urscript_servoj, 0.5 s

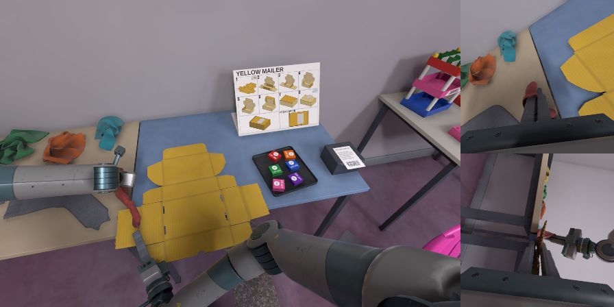R joints 37 -6 -119 73 -53 -85 26, 496 219 783, 93 37 0, 0 0 100, 16. L joints 80 38 -119 98 26 -60 -102, 725 281 837, 64 16 -75, -14 -94 -32, 3. Torso joints 787. Base. Camera 134 -14 1513, 67 -15 -73, -21 -98 0
servoj([0.6504, -0.1121, -2.0789, 1.2654, -0.9293, -1.4793, 0.4597]) # right
rq_move(222) # right
servoj([1.3944, 0.6613, -2.0761, 1.7112, 0.4516, -1.0537, -1.7725]) # left
rq_move(249) # left
set_torso([0.787])
set_base([0.000, 0.000, 0.0000])

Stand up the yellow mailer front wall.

servoj([0.6503, -0.1121, -2.0786, 1.2663, -0.9280, -1.4786, 0.4582]) # right
rq_move(254) # right
rq_move(255) # left
set_base([0.000, 0.000, 0.0001])
